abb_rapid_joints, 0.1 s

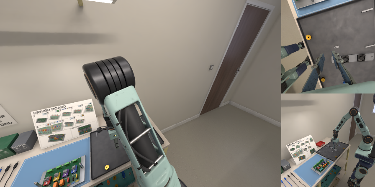R joints -23 28 -14 122 13 32 90, 427 78 99, 0 0 -100, 100 0 0, 32. Torso joints 441. Base. Camera 1 95 741, 78 -38 -51, -44 -90 0
MoveAbsJ [-23.3,27.8,-14.2,121.5,12.6,32.3,90.1], vmax, fine, tool0;
g_MoveTo 31.8;
Set_torso [440.6];
Set_base [0.0,0.0,0.0];

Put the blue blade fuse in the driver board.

MoveAbsJ [-16.3,28.5,-14.5,120.9,12.6,32.3,83.0], vmax, fine, tool0;
g_MoveTo 33.1;
Set_base [0.1,0.1,0.0];
